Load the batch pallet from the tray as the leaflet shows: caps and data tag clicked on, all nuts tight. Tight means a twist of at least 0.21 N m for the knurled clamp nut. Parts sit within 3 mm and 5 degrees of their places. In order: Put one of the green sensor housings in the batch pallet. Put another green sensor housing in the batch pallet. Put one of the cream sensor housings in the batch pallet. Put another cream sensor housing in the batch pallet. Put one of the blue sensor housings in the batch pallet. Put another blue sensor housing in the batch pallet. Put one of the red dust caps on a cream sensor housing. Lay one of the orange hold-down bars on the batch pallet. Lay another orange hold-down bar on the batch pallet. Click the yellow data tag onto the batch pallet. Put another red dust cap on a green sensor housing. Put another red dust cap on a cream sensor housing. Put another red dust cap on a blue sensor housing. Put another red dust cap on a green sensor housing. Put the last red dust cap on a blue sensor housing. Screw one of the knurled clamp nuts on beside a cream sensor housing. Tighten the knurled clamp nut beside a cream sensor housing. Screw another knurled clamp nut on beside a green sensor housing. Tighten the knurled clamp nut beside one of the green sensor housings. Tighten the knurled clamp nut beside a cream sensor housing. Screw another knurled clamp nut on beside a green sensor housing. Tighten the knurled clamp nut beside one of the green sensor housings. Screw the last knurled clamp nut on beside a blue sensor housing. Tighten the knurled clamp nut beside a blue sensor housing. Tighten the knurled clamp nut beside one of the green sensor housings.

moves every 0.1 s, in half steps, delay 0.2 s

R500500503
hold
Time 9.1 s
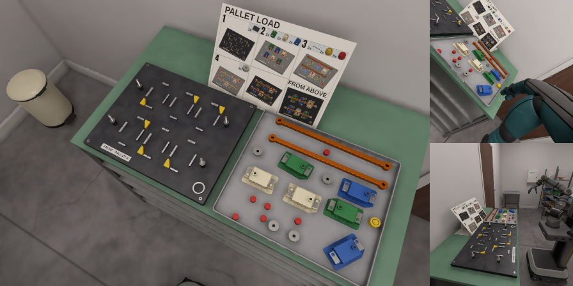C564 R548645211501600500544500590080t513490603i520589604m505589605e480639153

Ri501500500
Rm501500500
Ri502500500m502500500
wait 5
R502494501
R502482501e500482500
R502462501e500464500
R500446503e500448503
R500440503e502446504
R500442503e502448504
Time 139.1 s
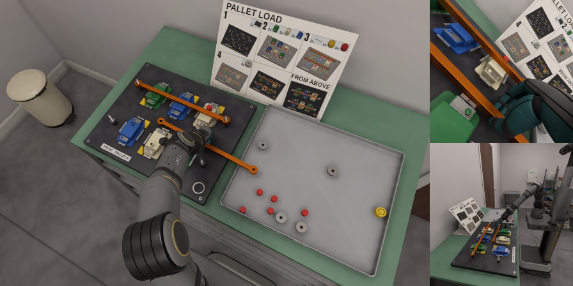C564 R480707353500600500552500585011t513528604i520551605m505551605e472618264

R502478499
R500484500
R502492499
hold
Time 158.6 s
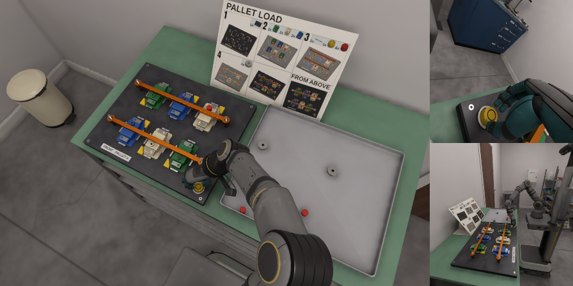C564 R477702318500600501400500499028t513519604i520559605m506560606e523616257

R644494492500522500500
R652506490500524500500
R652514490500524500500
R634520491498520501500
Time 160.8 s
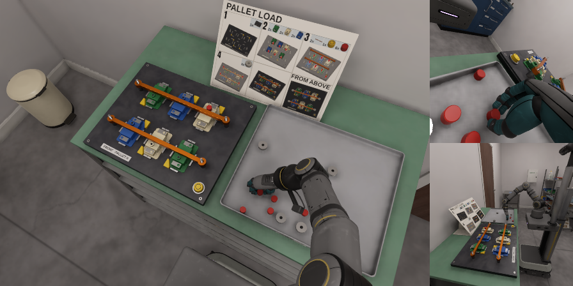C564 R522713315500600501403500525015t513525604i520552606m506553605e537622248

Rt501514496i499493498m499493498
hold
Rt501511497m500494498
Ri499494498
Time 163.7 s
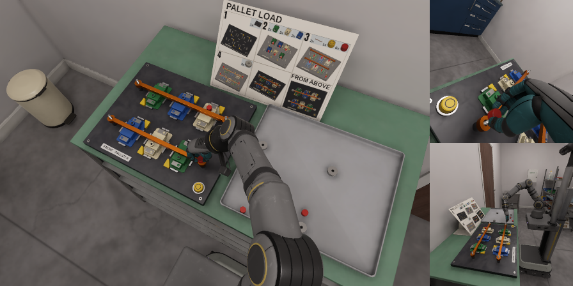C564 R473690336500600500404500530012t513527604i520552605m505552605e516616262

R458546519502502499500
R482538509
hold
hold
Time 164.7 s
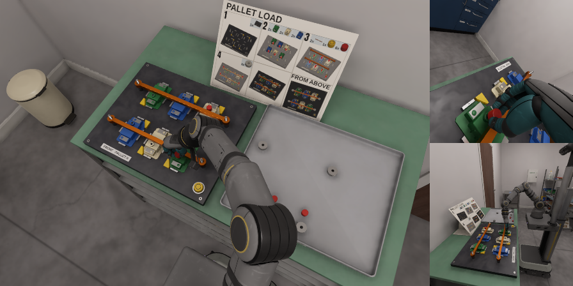C564 R459699342501600501405500531012t512528604i520551605m505552605e513621270

R502504496
R502506496
R502510499
R500514500
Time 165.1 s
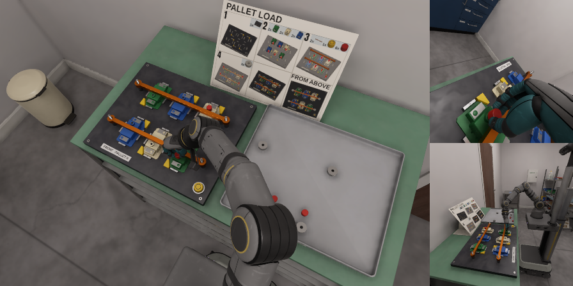C564 R459699341501600501405500531012t512528604i520551605m505552605e513621270

R500516500
R502516499
R502514499
hold
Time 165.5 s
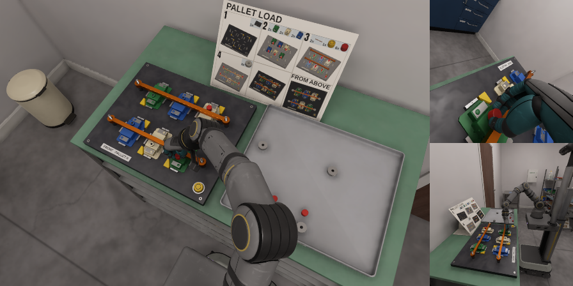C564 R459702341501600501405500531012t512528604i520551605m505552605e513622271

R502502499
R502496499
R502494499
R502492499
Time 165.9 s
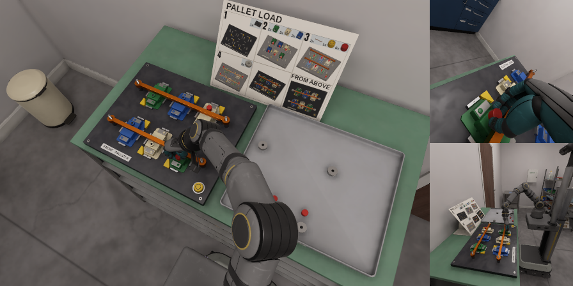C564 R459703341500600501405500531012t512527604i520551605m505552605e513622271

hold
hold
hold
hold
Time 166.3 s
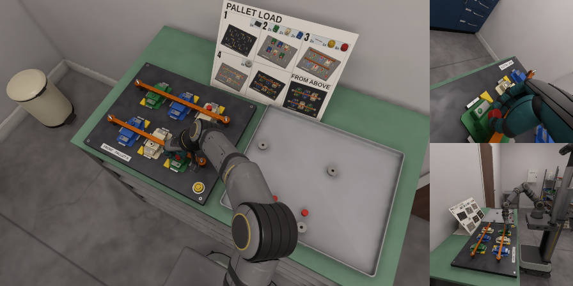C564 R459702341501600501405500531012t512527604i520551605m505552605e513622271

R502500499
R502502499t500508498i499496499m500495498
Rt500503499i500499499m500498499
R502498499t500499500i500501500m500501500
R502480499t500499500i500501500m500502500
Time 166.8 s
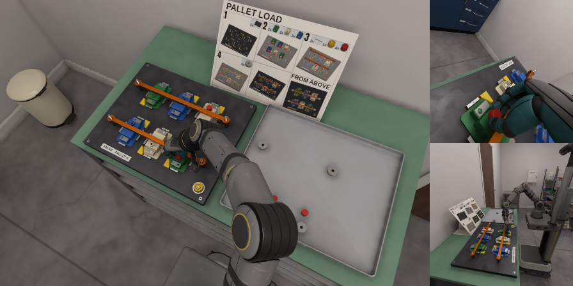C564 R459702341500600501405500531012t512527604i520552605m505552605e513622271

R508458497t500499500i500502500m500502500
R533438489t500498500i500502500m500502500
R564432474500504500500t500497500i500503500m500503500
R601450458498506501500
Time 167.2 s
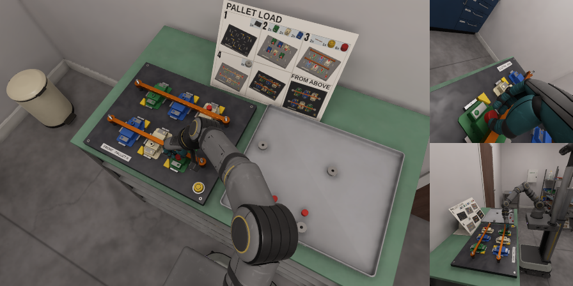C564 R461697341500600501405500531016t512525604i520554605m505555605e513620268

R622472447498510501500t501496500i500504500m500503500
R635496441498510501500t501495500i500505500m500504500
R639508439500510500500
R639518439500510500500
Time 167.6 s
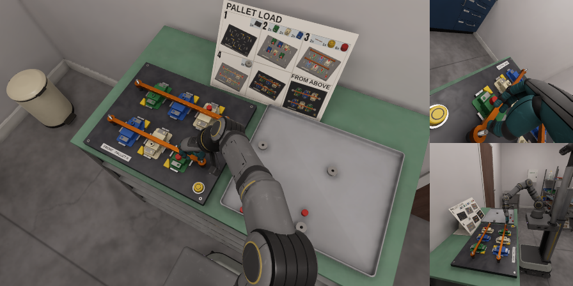C564 R479690333500600501407500536025t513521604i520558605m505559605e518613255

R637524440500510500500
R637528440498510501500
R636530443497508499500t500499501i500500501
R636532443497508499500
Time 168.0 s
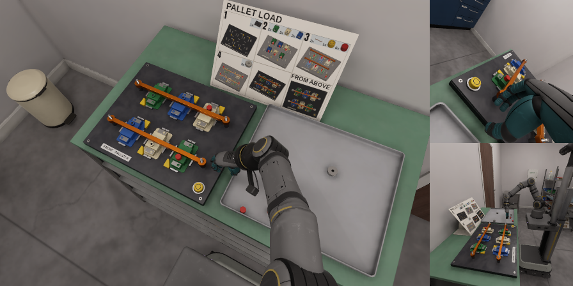C564 R503694322500600501409499542029t513519604i520560605m505561605e523611245

R630534444499508498500
R613538450500508500500
R591540461500508500500
R559538474
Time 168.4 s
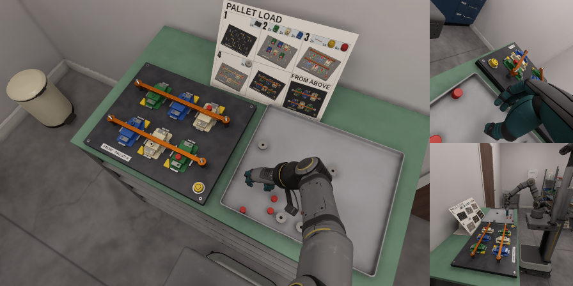C564 R525700313500600501411499546030t513518605i520560606m505561605e529613240

R534530486
R513518494
hold
hold
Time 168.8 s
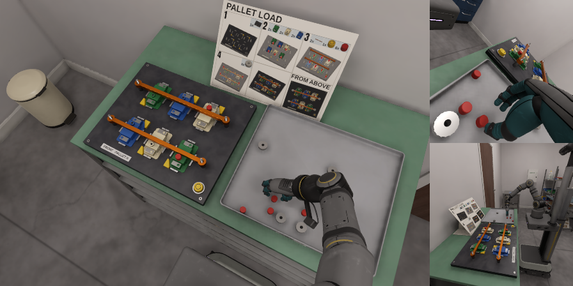C564 R533706309500600501412499548030t513518605i520560606m505561605e534616239

hold
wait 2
R500516500
R501530502
R501540502
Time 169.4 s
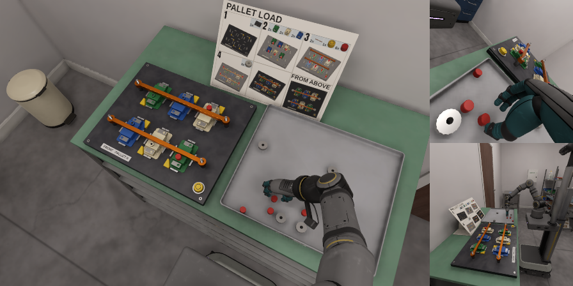C564 R533706309500600501412500548030t513518605i520560606m505561605e534616239

R501534502499500498500t500504500i500496500m500498500
R500524500t500510500i500490500m500492500
R498516501t500512500i500489500m500488500
R500508500t500506499i500493499m500492500
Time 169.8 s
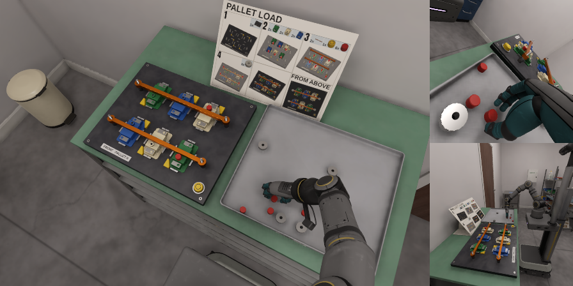C564 R533712309500600500412500548023t513521605i520556606m505558605e537619241

R502506499t500501499m500497500
Rt500506498i499497499m500499499
Rt501512497i499495499m500497498
Rt502516495i499493498m500495497
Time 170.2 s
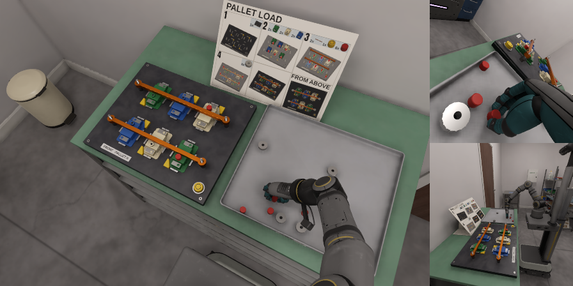C564 R533714309501600500412500548013t513525605i520550605m505552606e538620241

R500500500
Rm500494498
R500496500
R500490500t501513496
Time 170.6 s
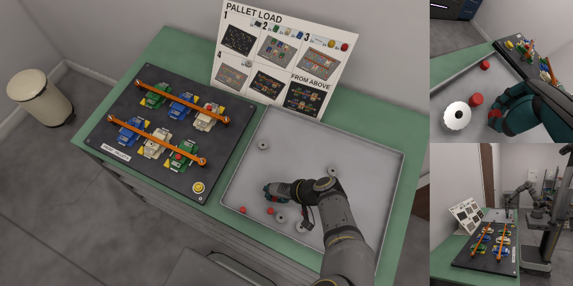C564 R533714309501600500412500548011t513527604i521550606m506552605e538620241

R500482500
R500470500t501509498i498495498m499495498
R500464500
R500466500
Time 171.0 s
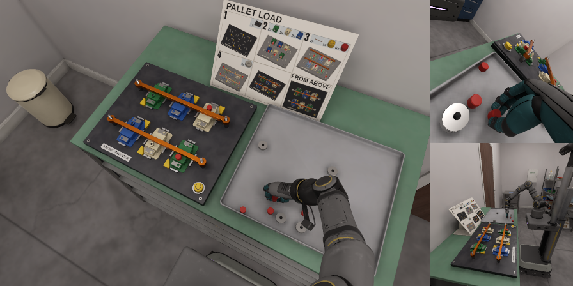C564 R533711309501600500412501548011t513527604i521550605m506552605e536618240

R500476500
hold
R501494502
hold
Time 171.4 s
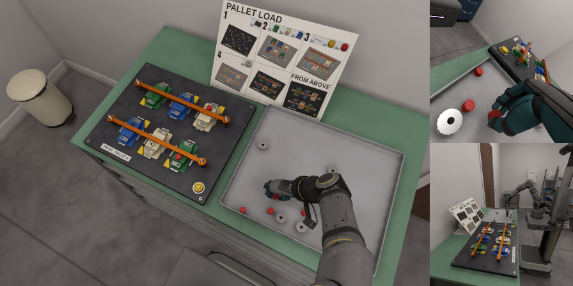C564 R533706309501600500412501548012t513527605i520550605m505552605e534616239

hold
hold
R490480504
R476462510
R438448529500496500500
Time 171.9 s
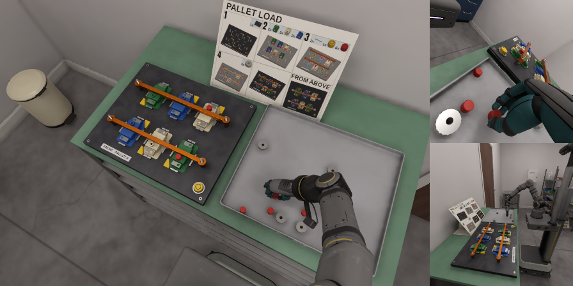C564 R533706309501600500412500548012t513527605i520550605m505552605e534616239

R403448545500494500500
R372454559501492502500
R360460562501492502500
R356468567501492502500
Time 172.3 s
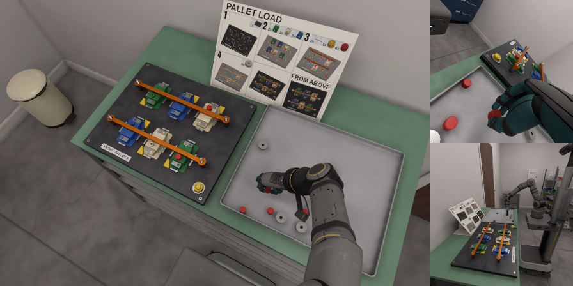C564 R522698315501600500411501546012t513527605i520550605m505552605e526612241

R356474567500492500500t502511497m500495498
R353478567500492500500t502513496i499494498m500494497
R355480566501492502500t502514495i499493498
R355482566501492502500t501514495
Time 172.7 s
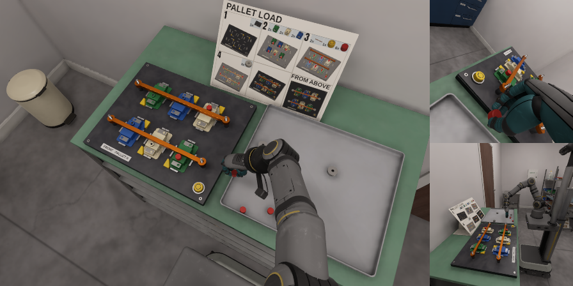C564 R497692326501600500409501542011t513527605i520550605m505552605e521611249

R357486566501492502500
R358490568501492502500t501513496
R357494569501492502500
R357504569501492502500
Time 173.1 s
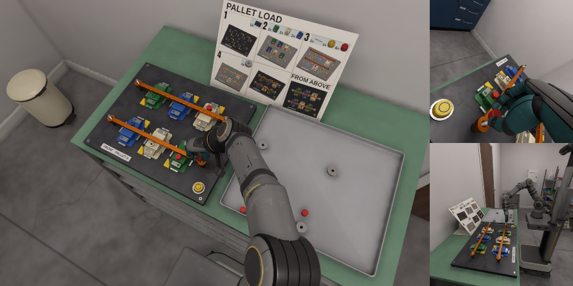C564 R471689337501600500407501537011t513528604i521550606m505552605e515616262

R360514567503492501500
R380534557502494499500
R406546545502496499500
R443550529
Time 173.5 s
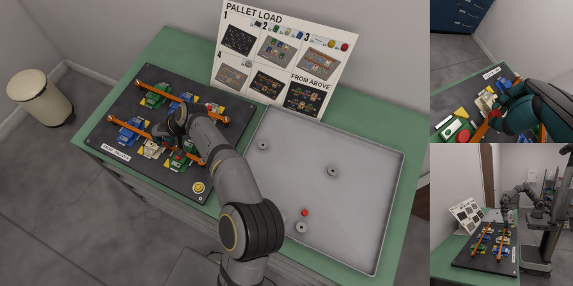C564 R446690349500600500405500532011t513528604i521550605m505552605e503625277

R475542516503498501500
R494526506
hold
hold
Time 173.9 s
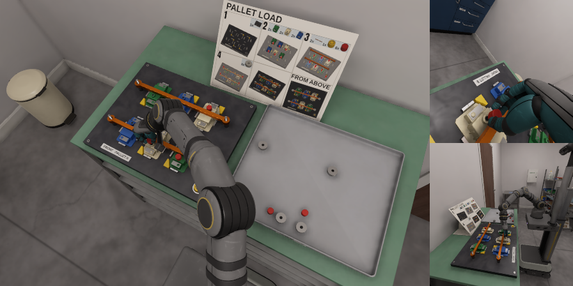C564 R436698354501600500405501530011t513528604i521550605m505552605e498632282

hold
R503502498
R504502495
R503502493
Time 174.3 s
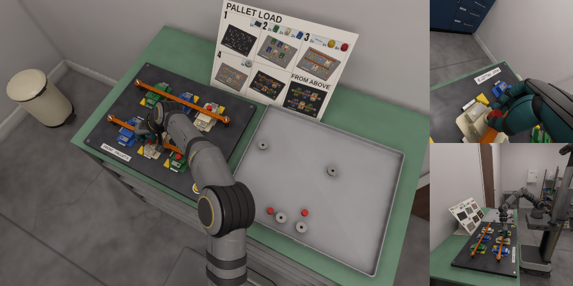C564 R436699354500600500405500530011t513528604i521550605m505552605e498632282

hold
hold
hold
R504498500498500504500
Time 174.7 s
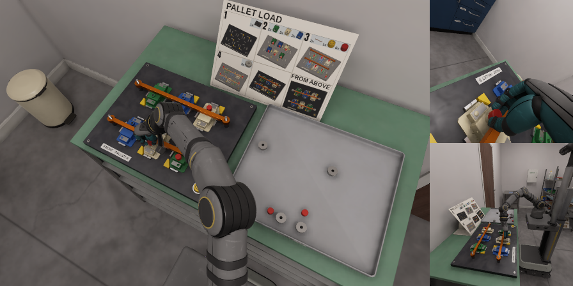C564 R436700353500600501405500530011t513528604i521550605m505552605e499631282

R506500501496500505500
R506504501
R503510501
R502514499
R502514499
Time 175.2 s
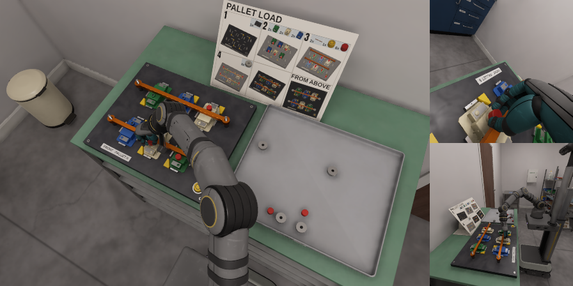C564 R437700354498600499405499530011t513528604i521550605m505552605e499633283

R503512498
R502508499
R503502498
R503496501
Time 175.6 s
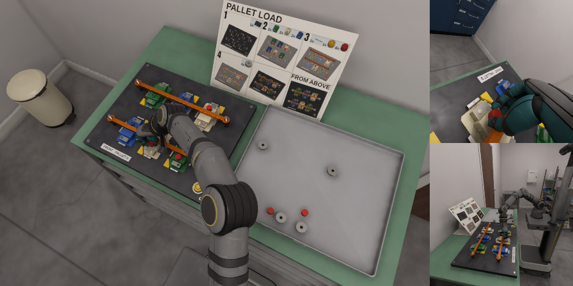C564 R437702353498600499405499530011t513528604i521550605m505552605e499633283

R503492501
R503490501
hold
hold
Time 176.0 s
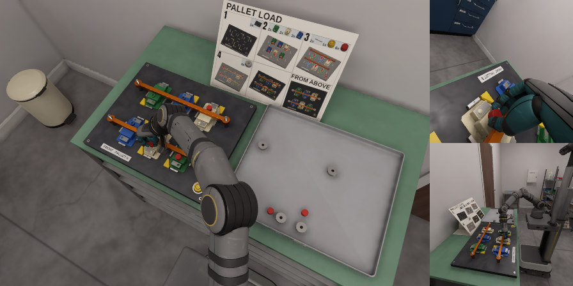C564 R437702354498600499405499530011t513528604i521550606m505553605e499633283

hold
hold
R502498499
R502500499t500510497i498494498m500495498
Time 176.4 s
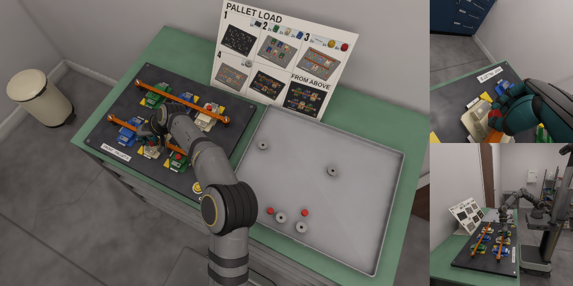C564 R437702354498600499405499530011t513528604i521550606m505553605e499633283

R502502499t500503499i499498499m500498499
R502498499t500499500i500501500m500501500
R503480498t500499500i500501500m500501500
R513456494500502500500t500498500i500502500m500502500
R544440480500506500500t500498500i500502500m500502500
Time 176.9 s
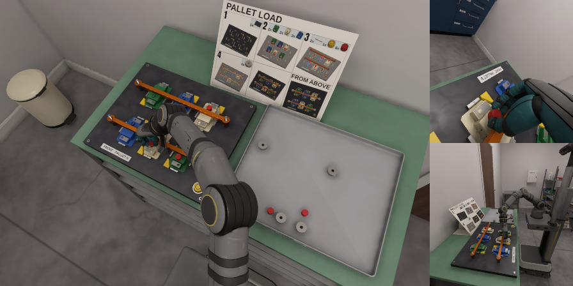C564 R437701353498600499405499530014t513526605i521552606m505554605e499633283

R580436462500510500500t500496500i500506500m500504500
R614452445500512500500i500504500m500502500
R635470436500514500500
R644488433499514498500t500495500i500504500m500503500
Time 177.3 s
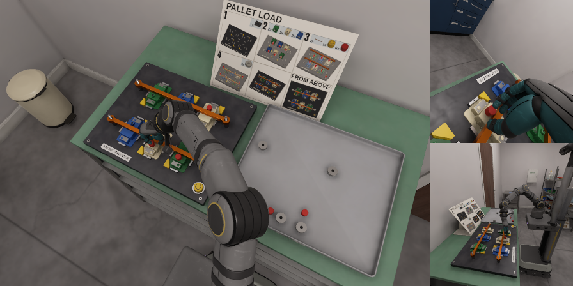C564 R447691348498600499406499535021t513523605i520556606m505557605e506623274

R646498432499516498500
R646504432499516498500
R646506432499516498500
R646508432499514498500
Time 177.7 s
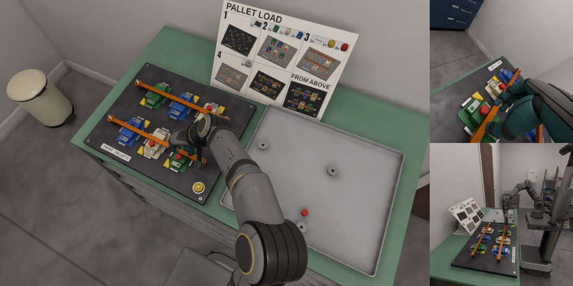C564 R472690337499600500410499544029t512519605i520560606m505560605e516614258

R645510434499514498500
R645514434498514501500
R647516436498514501500
R645518434500514500500e512492455
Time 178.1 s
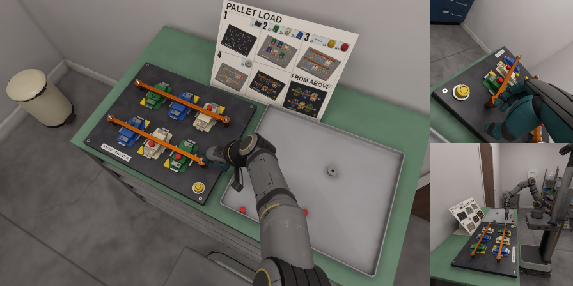C564 R497692325499600500414499552029t512518605i520560606m505560605e520610245

R647518433499516498500
R646520432499516498500
R646524432499516498500
R643526434499514498500
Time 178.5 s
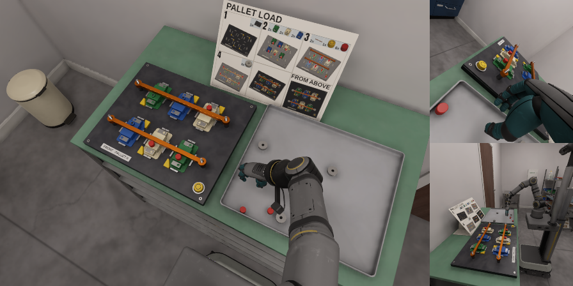C564 R522695314499600500420499559029t512518605i520560606m505560605e523609238

R638528437499514498500
R621532445499514498500
R601534453499512498500
R568534469499508498500
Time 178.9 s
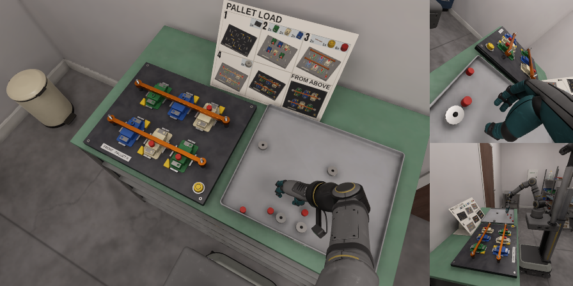C564 R546700303500600501425499566029t512518605i520560606m505560605e530613233

R539530480
R516520492
hold
hold
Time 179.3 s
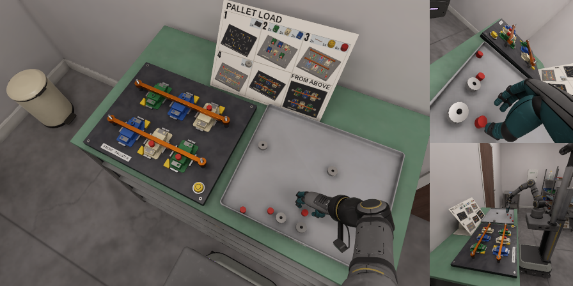C564 R555705298500600500427500569029t512518605i520560606m505560605e535616232

R499500503500502500500
hold
hold
hold
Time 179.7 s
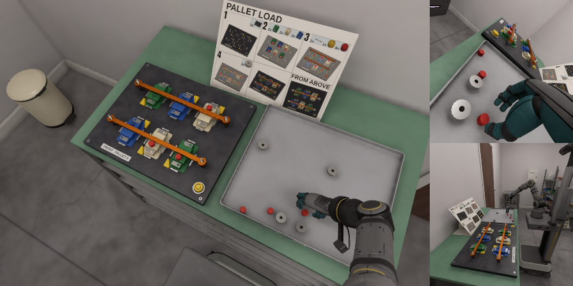C564 R555706298500600500428500569029t512518605i520560606m505560605e536616232

hold
R502516499
R502532499
R502540499
R502536499t500504500i500496500m500498500
R501526497t500509500i500490500m500492500
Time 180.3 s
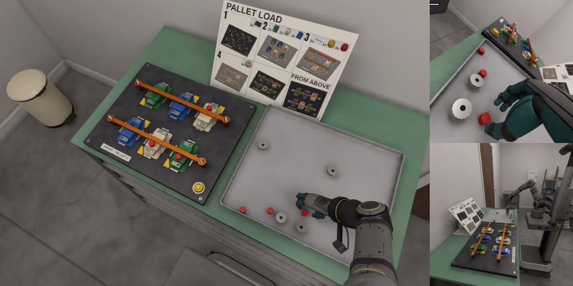C564 R555709298500600500428500569029t512518605i520560606m505560605e538618232

R499516498t500510500m500491500
R500508500t500505499i499497499m500498499
Rt500499500i499496500m500499500
R501502502t501504499i499496499m500498500
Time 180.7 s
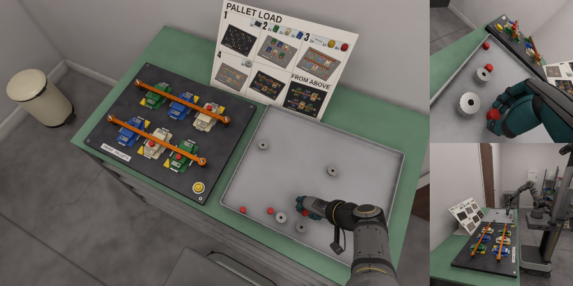C564 R555713298500600500428500569014t512526605i521552606m505553605e539620233

Rt501509498i499493499m500495499
Rt501511497i499495498
hold
R500500500t501510497i499494498m500496499
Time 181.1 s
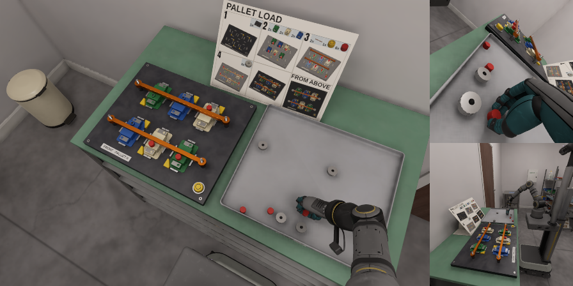C564 R555713298500600500428500569013t512526604i520551606m505552605e540620233

R500498500
R500494500t501510497m500496498
R500490500
R500482500m500495498
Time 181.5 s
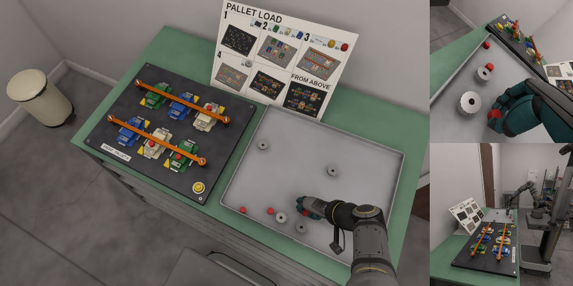C564 R555713298500600500428500569012t512527604i520551606m505552605e539620233

R500470500t501511497i499493498
R503464501
R503466501
R503476501
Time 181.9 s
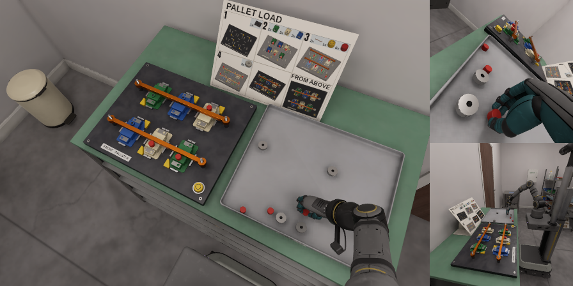C564 R555710298500600500428500569012t512527604i520551606m505552605e537618232

R500486500t502512497
R500494500500498500500
hold
Rt502513496m500494498
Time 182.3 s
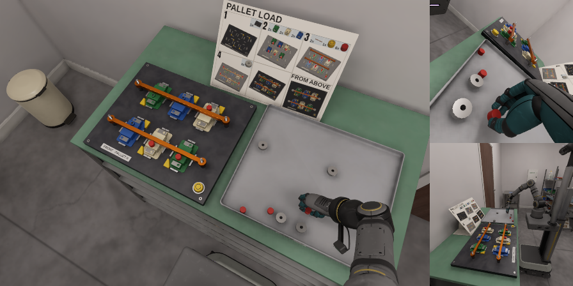C564 R555706298500600500428500569012t512527604i520551606m505552605e536616232

hold
Ri498492497
hold
R499500503
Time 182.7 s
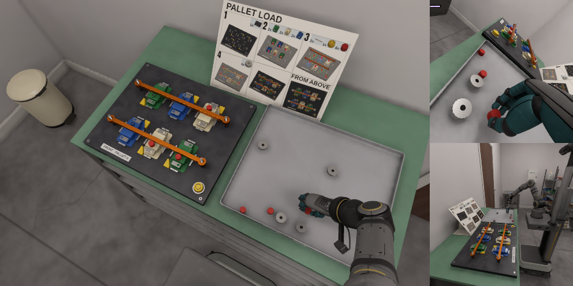C564 R555706298500600500427500569012t512527604i520551606m505552605e536616232

hold
hold
R500500500
hold
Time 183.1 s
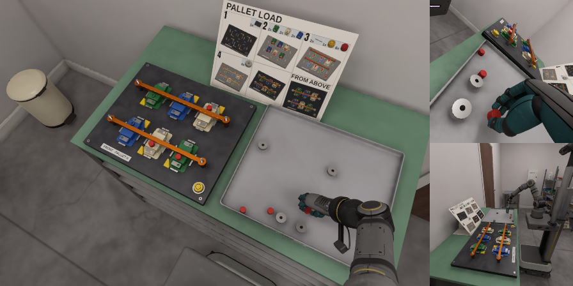C564 R555706298500600500427500569012t512527604i520551606m505552605e536616232

hold
R488484507
R471468518
R436454538500498500500
R403454556
R377460571500496500500
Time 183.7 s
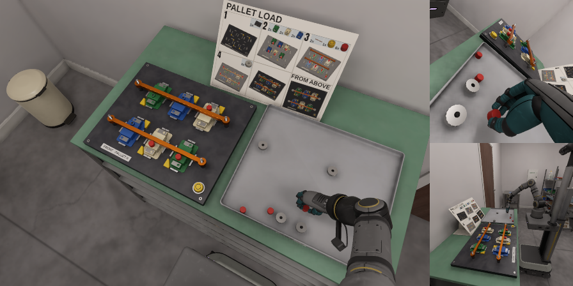C564 R551702301501600500427500568012t512527604i520551606m505552605e532614233

R366466577500496500500
R366472580500494500500
R367474581
R367478581501496502500
